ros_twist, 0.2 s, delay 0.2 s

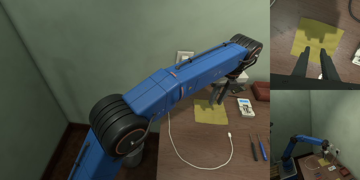R 806 -638 840, -1 5 -100, 21 -98 -5, 28. Camera 253 -389 1449, 68 15 -71, 16 -99 -5

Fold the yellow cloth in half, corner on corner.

twist: {linear: {x: 0.005, y: 0.012, z: -0.001}, angular: {x: 0.00, y: 0.00, z: 0.00}}
gripper: {position: 0.028}
